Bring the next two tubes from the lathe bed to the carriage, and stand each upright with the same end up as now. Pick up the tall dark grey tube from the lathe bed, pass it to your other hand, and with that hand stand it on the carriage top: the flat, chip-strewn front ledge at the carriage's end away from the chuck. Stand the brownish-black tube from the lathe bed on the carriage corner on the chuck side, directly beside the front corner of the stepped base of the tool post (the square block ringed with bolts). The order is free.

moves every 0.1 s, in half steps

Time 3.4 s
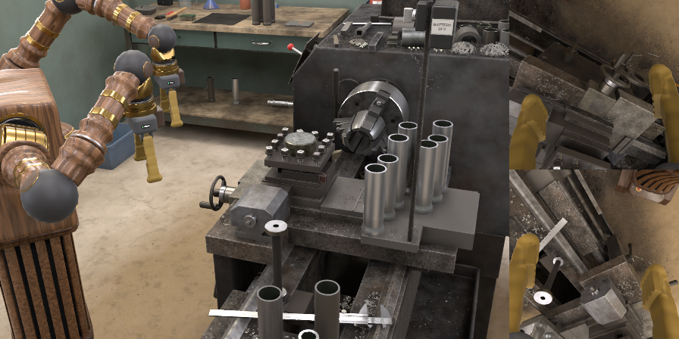C527 R438639531501600499460501592100e402620472 L436649628500600500460500592100e367570657

R496500498 L494500499
R503502494500502500500
R514510483500506498500
R533520469500510496500
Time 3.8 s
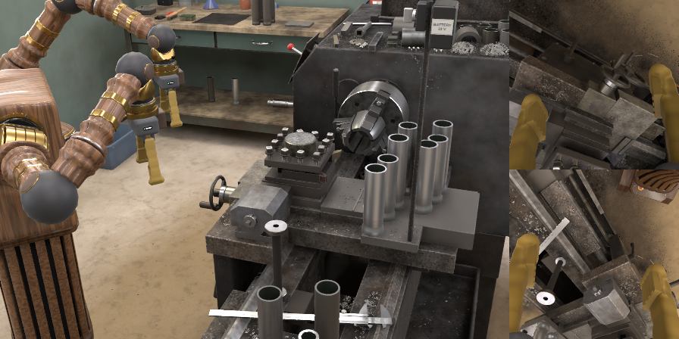C527 R439639530502600499462502592100e402621471 L436649628500600500460500592100e367570657

R553530453502514496500
R568540436503520494500
R580548423501524492500
R588554416501526492500
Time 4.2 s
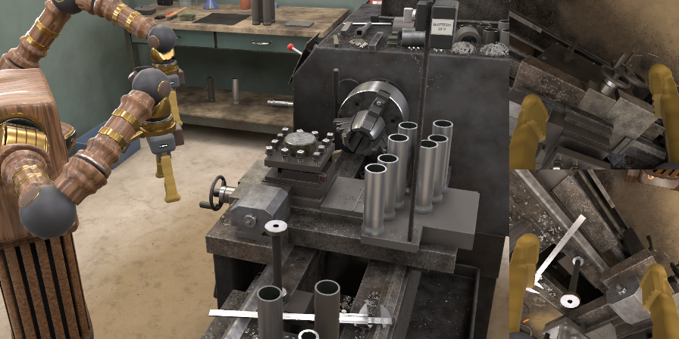C527 R451646520504600500472501596100e400627470 L436649628500600500460500592100e367570657

R595556413501528490500
R599558413501528490500
R601558415499528490500
R603558415499528488500
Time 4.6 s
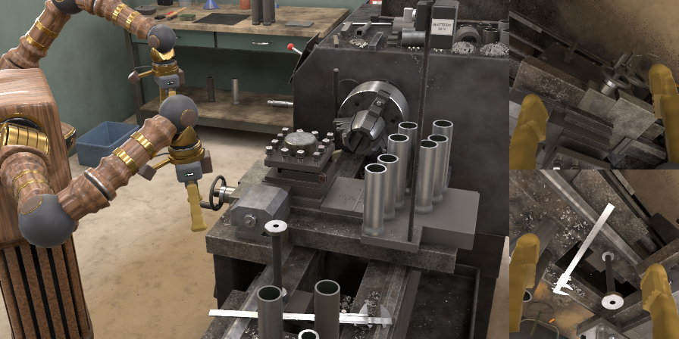C527 R466655508508600500486501599100e399631469 L436649627500600500460500592100e367570657

R603560415499528488500
R601560415501528488500
R599560415501528488500
R592556420501528488500
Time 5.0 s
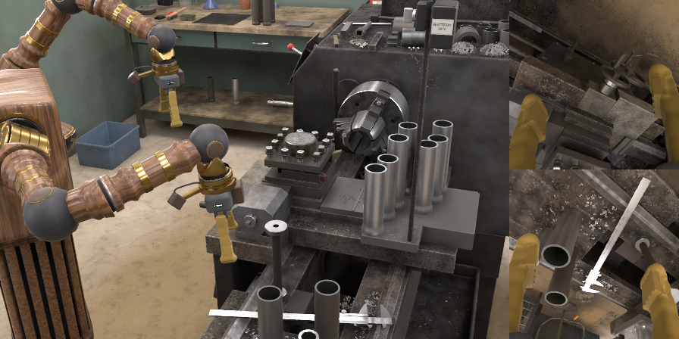C527 R483665495512599500501500600100e401628471 L436649627500600500460500592100e367569657

R584548426499526490500
R568536438499522490500e560448544
R551524449499516492500
R533514467499510492500
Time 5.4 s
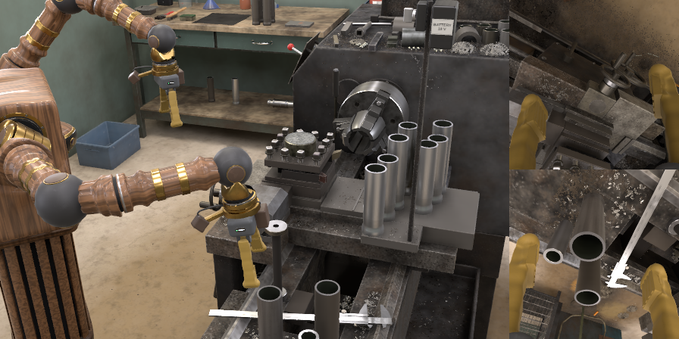C527 R494671485515599498512500599100e406624474 L436649628500600500460500592100e367569657

hold
R505500492
hold
hold
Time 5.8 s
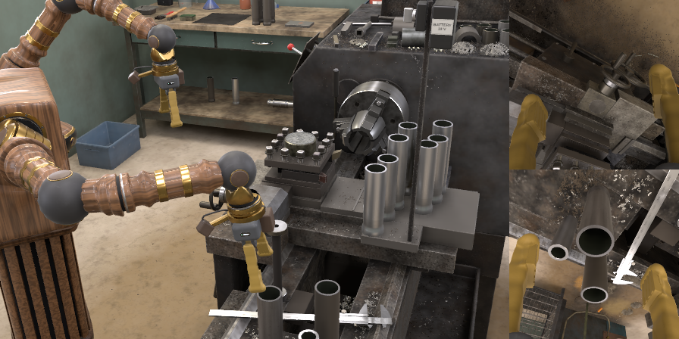C527 R496672484517598497514500599100e407623475 L436649628500600500460500592100e367569657

hold
hold
hold
hold
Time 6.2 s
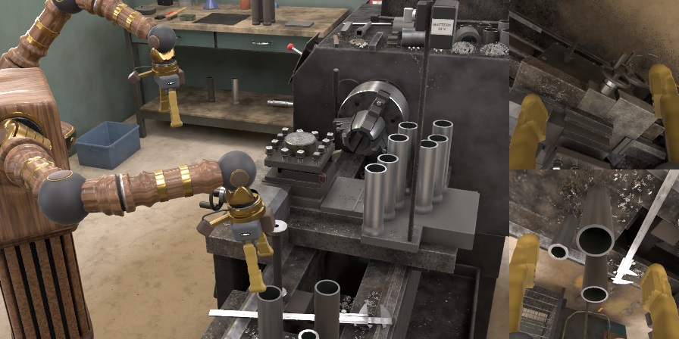C527 R496672484518598497514500599100e407623475 L436649628500600500460500592100e367569657

R488496497
hold
hold
hold
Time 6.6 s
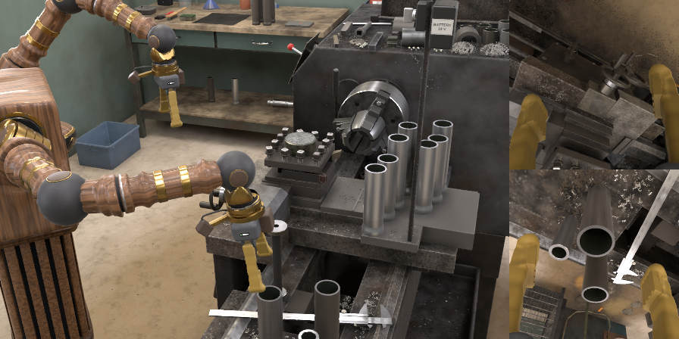C527 R496672484518598497514500599100e407623474 L436649627500600500460500592100e367569657

R492500499
R494516499
R498536498
R502564498
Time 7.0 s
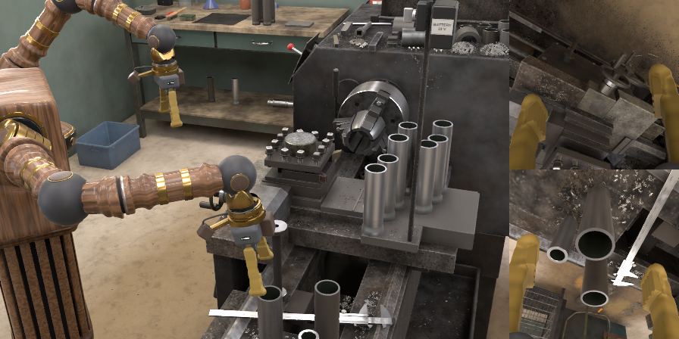C527 R496675484518598497514500599100e407623474 L436649628500600500460500592100e367569657

R504580496
R506584499
R504574496
R502560498
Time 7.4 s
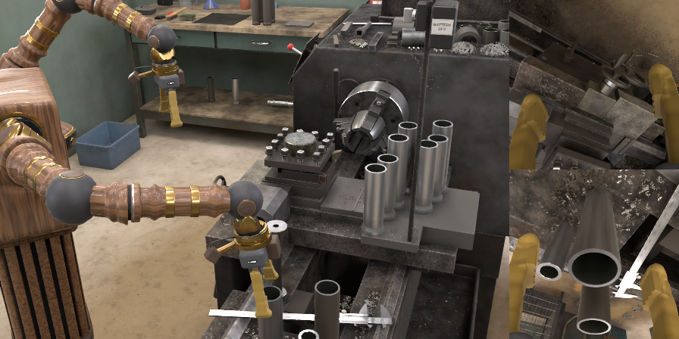C527 R499688484517598497514500599100e410624476 L436649627500600500460500592100e367569657

R500548496
R496530498
R494516497
hold
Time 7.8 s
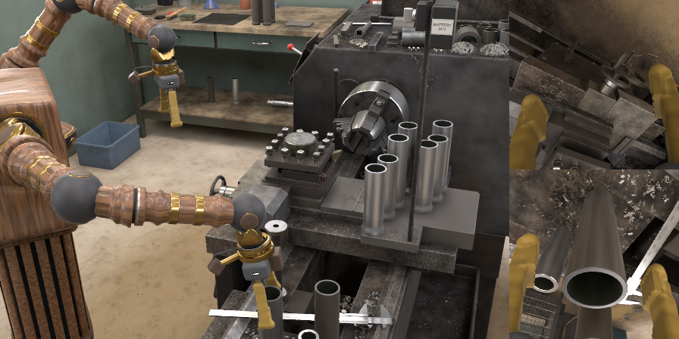C527 R500693484517598497514500599100e412624478 L436649627500600500460500592100e367569657

R492498497500500500460
R492496497500500500460
R492494497500500500460
R490494499500500500460
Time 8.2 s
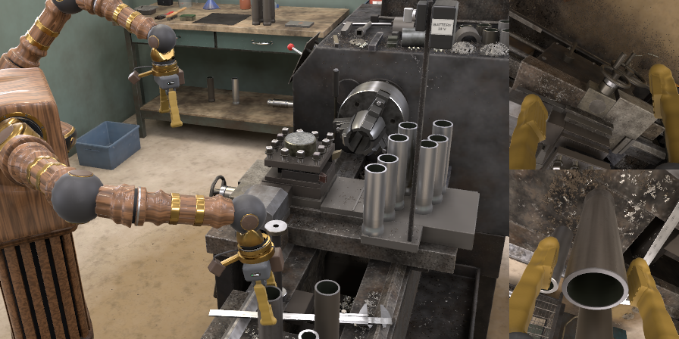C527 R500694484518598497514500599057e412624478 L436649628500600500460500592100e367569657

R490494499500500500462
hold
R490494497
R490484497
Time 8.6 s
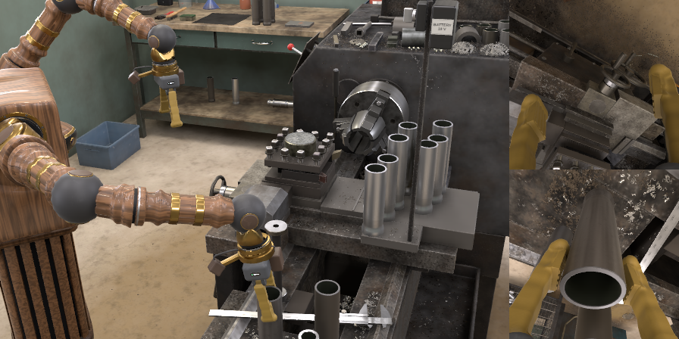C527 R500694484518598497514500599049e412624478 L436649628500600500460500592100e367569657

R492472497
R492454499
R494440501
R492442503
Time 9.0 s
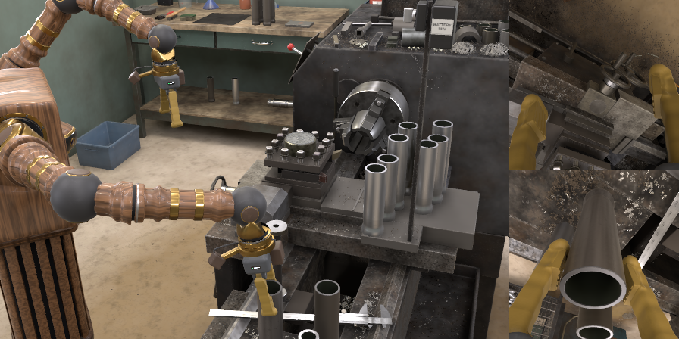C527 R500689484517598497514500599049e411623477 L437649627500600500460500592100e367569657

R490446501
R490462499
hold
hold
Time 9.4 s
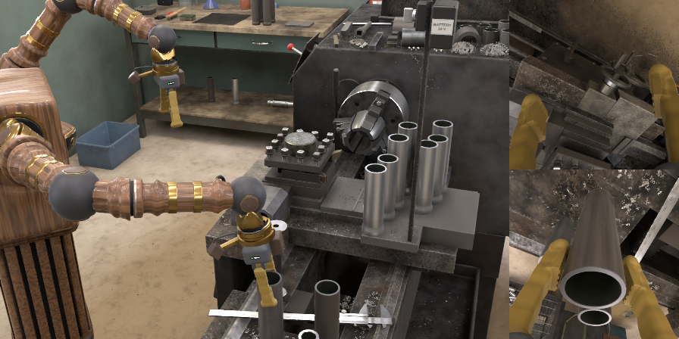C527 R500684484517598498514500599049e411622477 L437649627500600500460500592100e367569657

hold
hold
hold
Le537542530
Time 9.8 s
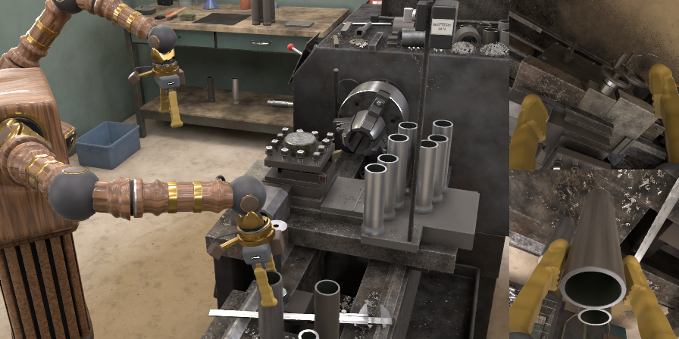C527 R500684484518598498514500599049e411622477 L437649627500600500460500592100e367569657

Le547556555
Le555572576
Le561582580
Le561592576
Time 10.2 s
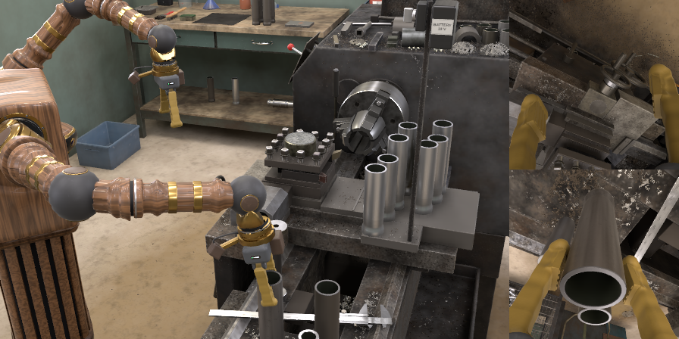C527 R500684484518598498514500599049e411622477 L436649627499600500460500592100e371575666

Le560600568
Le559606560
Le557610550
Le556614540
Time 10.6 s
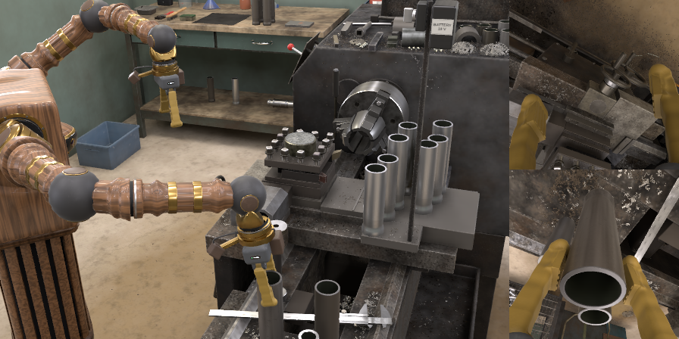C527 R500684484518598498514500599049e411623477 L436649627500600500460500592100e377587677

Le554616527
Le551618517
Le550620507
R488488503 L494500497500500498500e545616496
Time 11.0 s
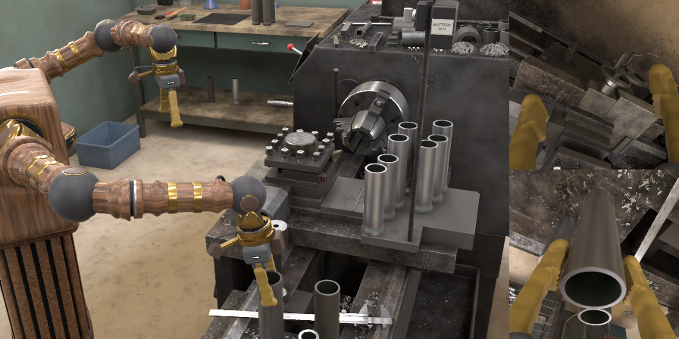C527 R500684484518598498514500599049e411623477 L437648627500600500460500592100e384603682

R481486514 L497504494499504494500e533594493
R471482531500498502500 L497508486497508490500
R459478554500496502500 L502514474496516482500e513548495
R449474575500494500500 L503518464495522473500
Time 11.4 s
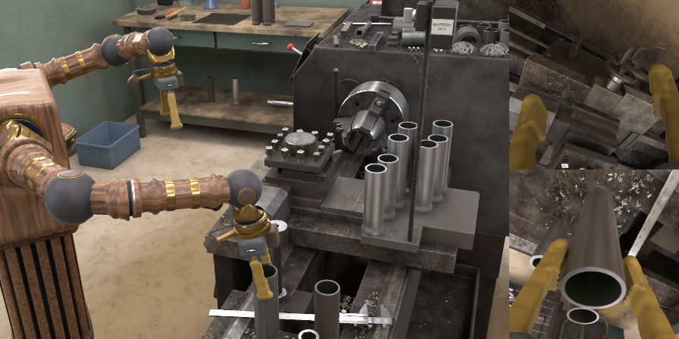C527 R497683489517598497513501599049e409623476 L437650625506600498465504594100e387614683

R441470595500492500500 L508524457493528467500
R435468610502490500500 L509528451492530463500
R428466620502490500500 L509530447490532461500e503542510
R424466625502490500500 L509532445490532461500
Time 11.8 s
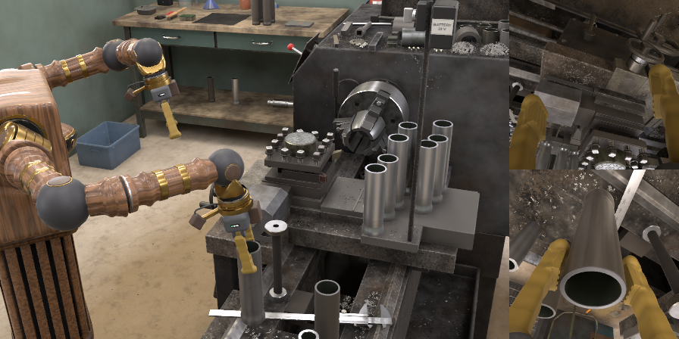C527 R489679507518598498508501600049e406625474 L440655618524597492482513597100e387618684

R422464625500490500500 L509530445490534459500
R422464623502490502500 L509528445490534459500
R424464623502490502500 L509528445490534459500e501552510
R424464621502490502500 L510530443490534461500
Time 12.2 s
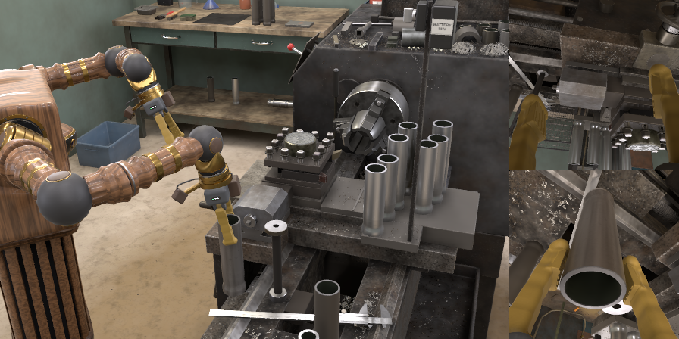C527 R478674526518598499503500600049e407623474 L442660609542589481503519598100e387623686

R424464623500488502500e553432553 L508532442490534461500
R424464623500488502500 L508530442490534461500
R424464625500488502500 L505530444490534459500
R426466623500490500500 L505528444490534459500
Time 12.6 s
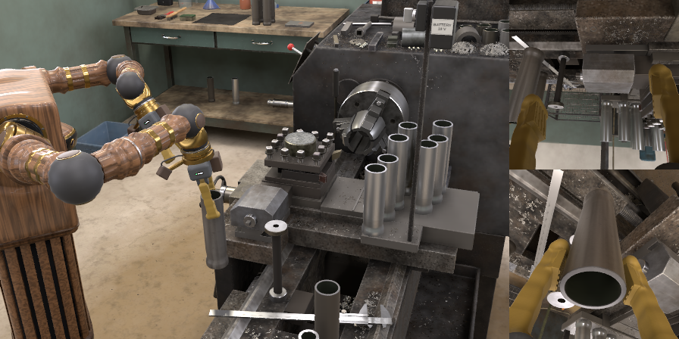C527 R468670545518598500497501600049e411615479 L444665601555577468525521595100e387630687

R431468614500490500500 L505530444490534459500e491570509
R438474599e555436580 L507530444490534459500
R450478578502494502500 L505530444490534461500
R462484557 L505532444490534461500
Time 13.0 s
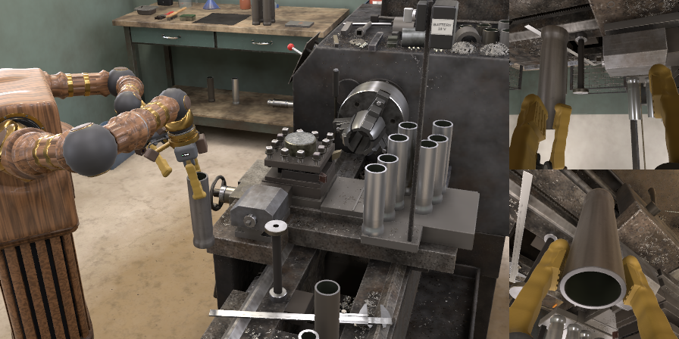C527 R460667561518598501493501600049e417606487 L446670592563563454546518587100e386640687

R477488534 L506530442490534461500
R484490517500498500500 L506530442490532459500
L504530442490532459500
L501530444490532461500
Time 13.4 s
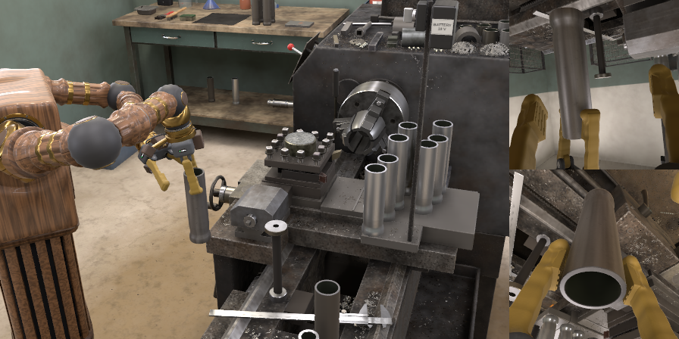C527 R458666564518598501492500600049e419604490 L448674584565546439564511576100e385651687

L501528448492532463500
L500526454493528467500e485554487
L499520464495522473500
L497516474496516482500e489538489
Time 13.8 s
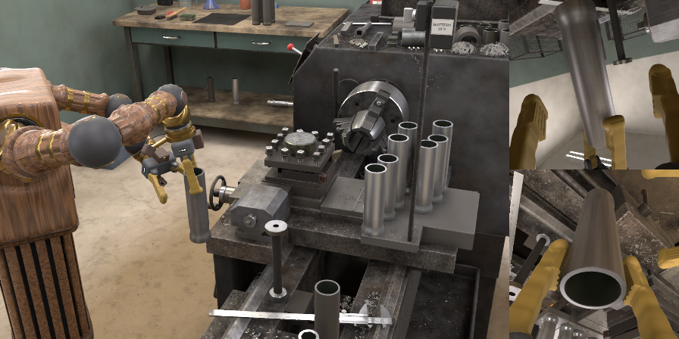C527 R458666564518598501492500600049e419603490 L449678577562533429575502566100e382660684

L496508483497510488500
hold
hold
hold
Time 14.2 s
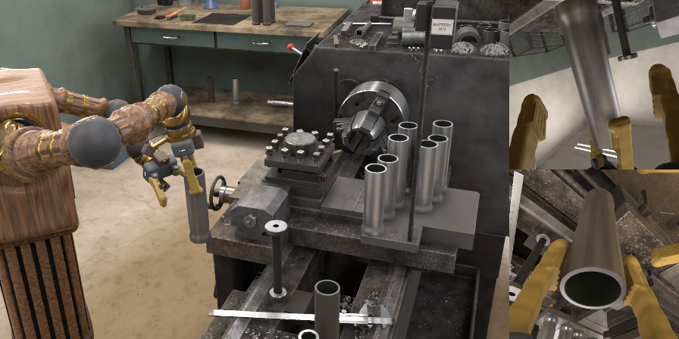C527 R458666564518598501492500600049e419604490 L449679576561529426577500564100e381664683

hold
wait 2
L492500495
L490500495
R492492497
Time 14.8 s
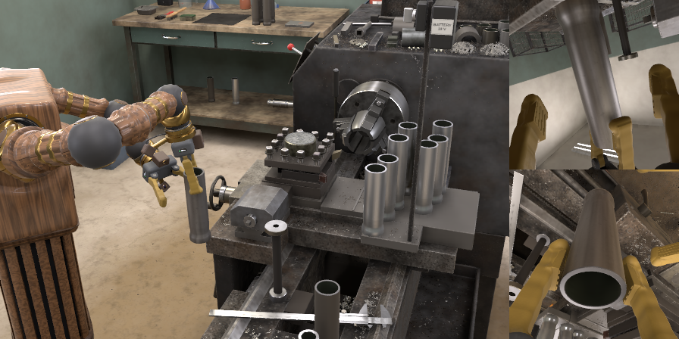C527 R458666564518598501492500600049e419604490 L448679575561529426577500564100e381665683

hold
L492500497
hold
hold
L501498486500500500500e509494489
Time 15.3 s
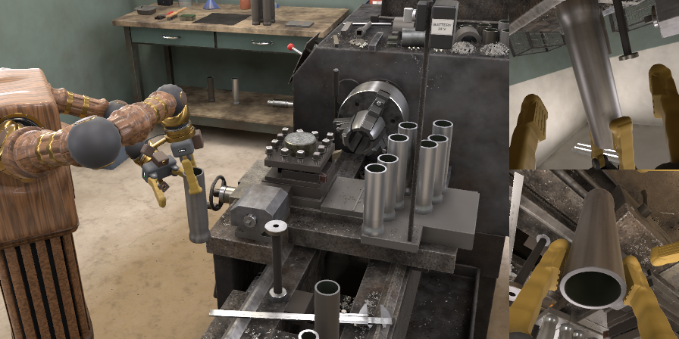C527 R458666564518598501492500600049e419604490 L448679575561529426577500564100e381665683

L511498473e513500473
L524496456
L536498443
R496494498 L538496437
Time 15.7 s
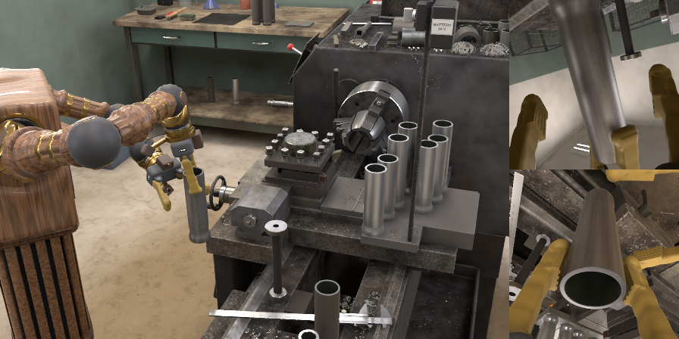C527 R458666564518598501492500600049e419604490 L453679569561529426577500564100e383666677

L538496437
L531496447
L522498460
L510498475
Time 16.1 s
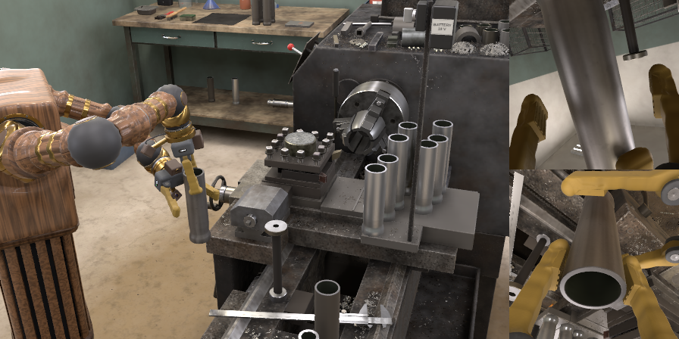C527 R458666564518598501492500600049e419604490 L459678561561529426577500564100e387664668

R494492497
hold
L494500495500500500460
L494500497500500500460
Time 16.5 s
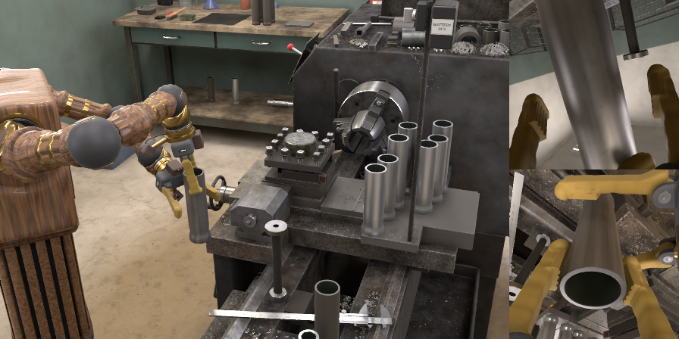C527 R458666564518598501492500600049e419604490 L459678560561529426577500564091e388663666

L492500497500500500460
L492500497500500500460
L492500497500500500466
hold
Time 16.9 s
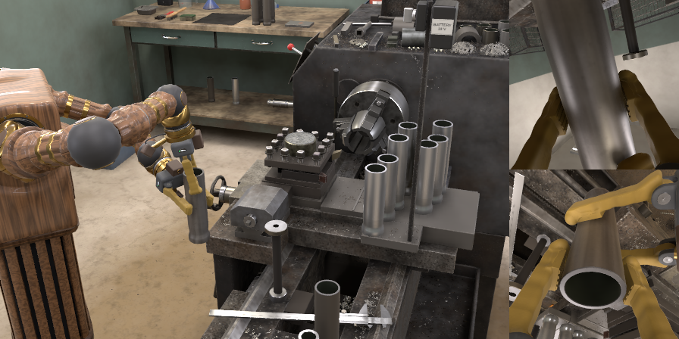C527 R458666564518598501492500600049e419604490 L460678560561529427577500564046e387664666

hold
hold
R496498500500500500518
hold
L492498497
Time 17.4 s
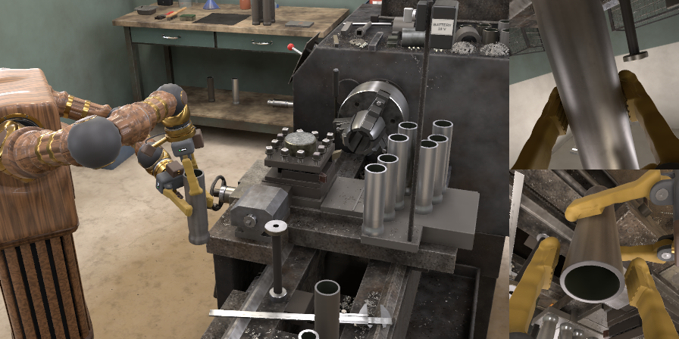C527 R458666564518598501492500600067e419603490 L460679560561529427577500564045e387664666

hold
R500494498
R516484498
R538472498
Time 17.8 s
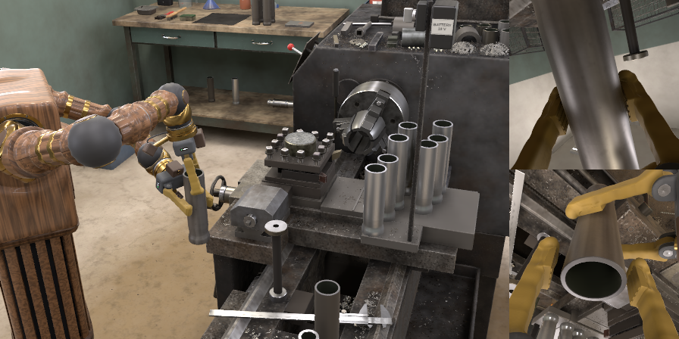C527 R459665564518598501492500600067e419603491 L460678560561529427577500564045e387664666

R560460498
R575462477501502494500 L497498506
R580474443500502482500 L504498520502498500500
R575490407501504472533e489534469 L514496542502492500500
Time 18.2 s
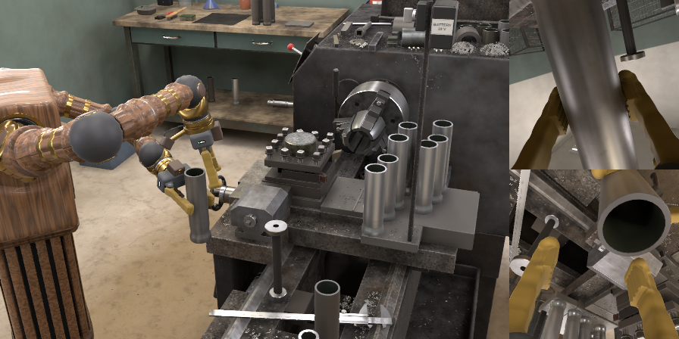C527 R471660560522598501492501600067e419602492 L461678562562529427576500565045e387664666

R564506380501506464500 L524494565500488500500
R553518366500506462500 L534494584500482498500
R545524362500506460500 L545498601500480498500
R541528361500506460500 L548500609500478498500
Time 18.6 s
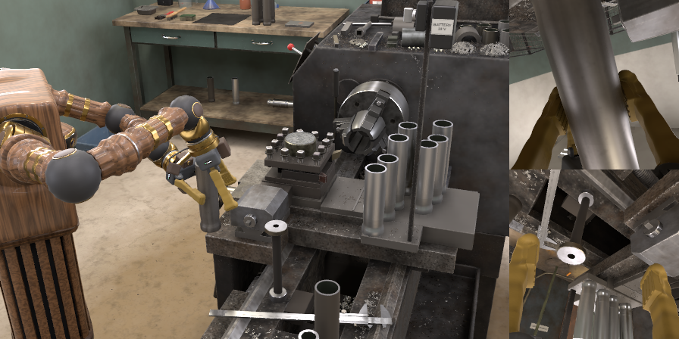C527 R480662543538592501495501600100e411614479 L466678573568529432571500570045e385664673

R544528360500506460500 L550504611500478498500
R548528360500508460500 L543512599500480498500
R548530358498508460500 L533526577500484498500
R548530358498508460500 L521536552500490500500
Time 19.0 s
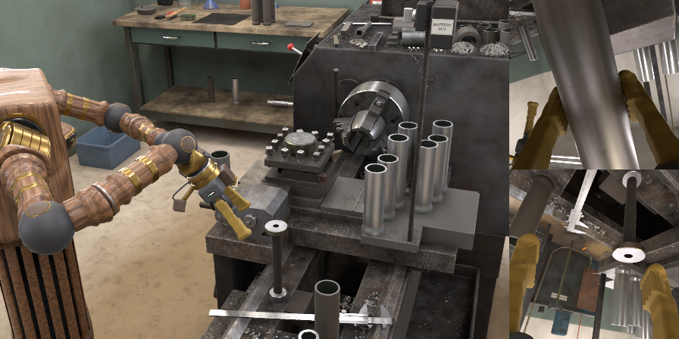C527 R489667519559581500499501600100e398634469 L475681590575528440562499578045e382666679

R548530356500506460500e447566483 L509538527
R549530362500506458500 L501536512e497512490
R555534369500506456500 L494530503
R561536387500506458500 L492524499
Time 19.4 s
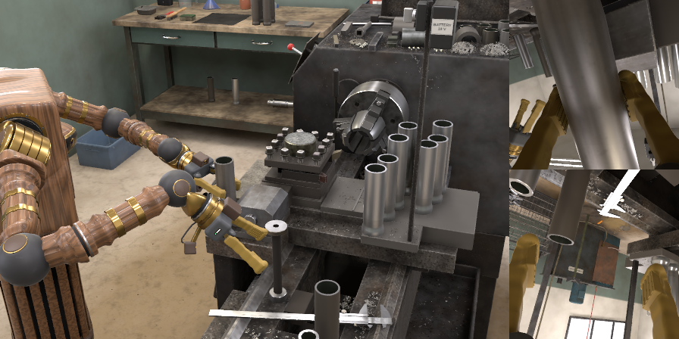C527 R498672498575566498502500600100e387649466 L476687593576528442561499579045e380670679

R567542412500506460500
R564538440499506466500
R554532465501504472500
R538520484
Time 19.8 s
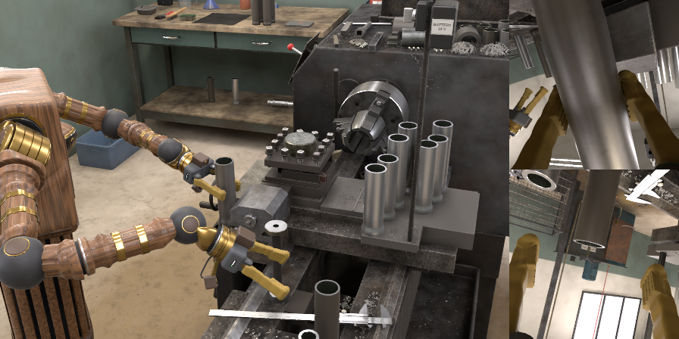C527 R509679489585553495505500600100e386651466 L476687593576528441561499579045e379671679

R519510494501500490500
hold
hold
hold
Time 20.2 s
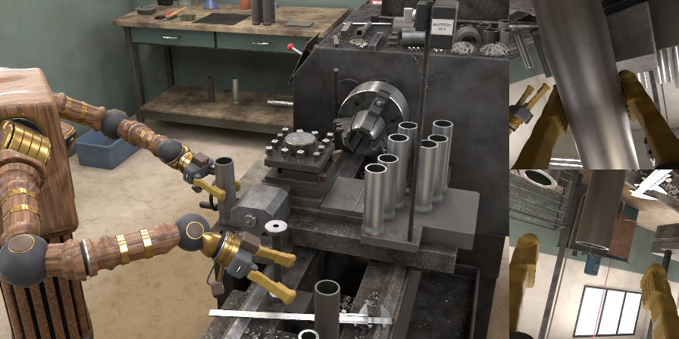C527 R511680488586550495506500600100e387650467 L476687593576528441561499579045e379671679

hold
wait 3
R496498504
hold
R496498504
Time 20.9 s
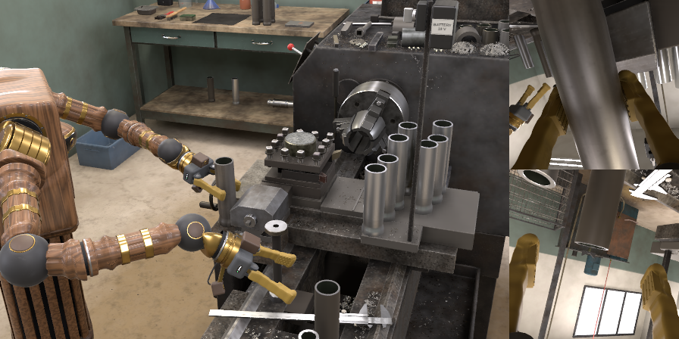C527 R511680488586550495506500600100e388650467 L476687593576528441561499579045e379671679

hold
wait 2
L492510497500500500528
hold
hold
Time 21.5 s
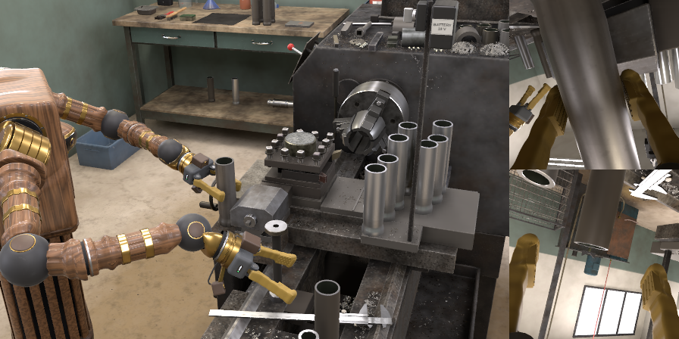C527 R512680488586550495506500600100e388650467 L476688593576528441561499579059e379671679

hold
hold
hold
L486500503
L471496513e491506513
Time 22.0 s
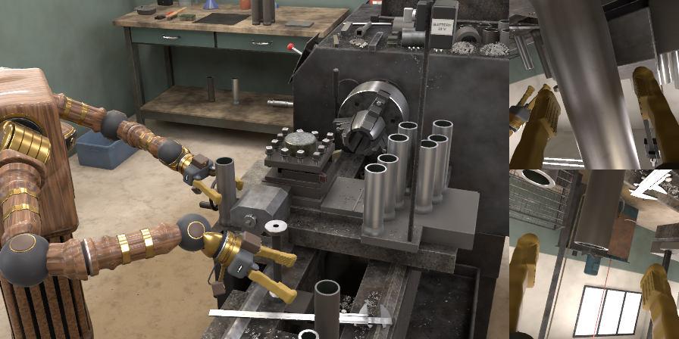C527 R512680488586550495506500600100e388650467 L476688593576528442561499579074e379672679

L449494529
L427490545
L411486566
L400480581500500500500
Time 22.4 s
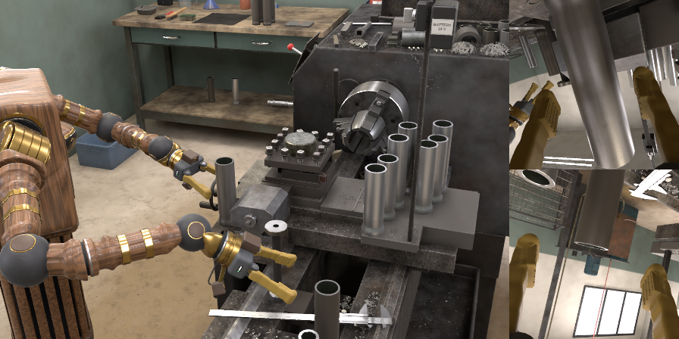C527 R512680488586550495506500600100e388650467 L467686600576528442561499579074e372676686

L394476596500500500526
L393474608
L401472611
L410472602
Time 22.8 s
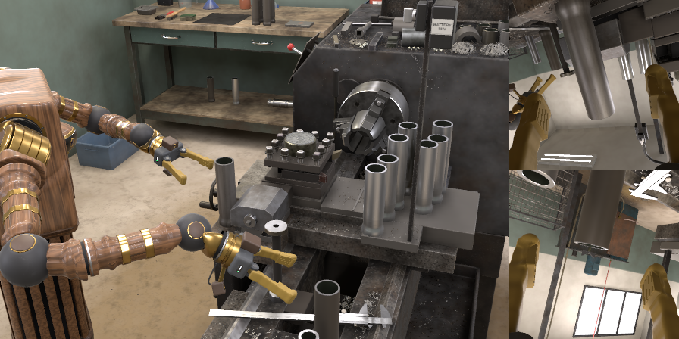C527 R512680488586550495506500600100e388650467 L452683616577528442560499580099e358675704

L423476585
L440480564
L458486542
L476492524
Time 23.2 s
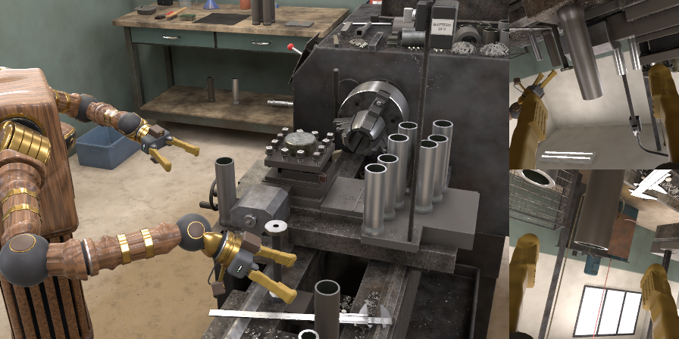C527 R512680488586550495506500600100e388650467 L442679628577528442560499580100e347670715

L487496509
hold
L494500497
hold
hold
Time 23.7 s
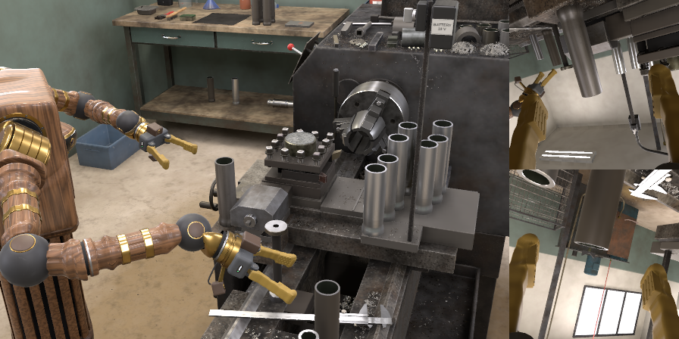C527 R512680488586550495506500600100e388650467 L441679630577528442561499579100e345668716

R510504501
R526512499500500498500
R550520487498502498500
R562526478e630346549
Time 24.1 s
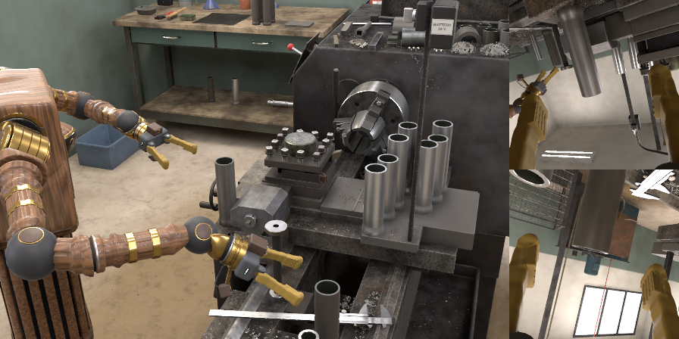C527 R516682489587550495506500600100e393645468 L441679630577528442561499580100e345668716

R562526480
R555524489500498500500
R548522503
R540524504
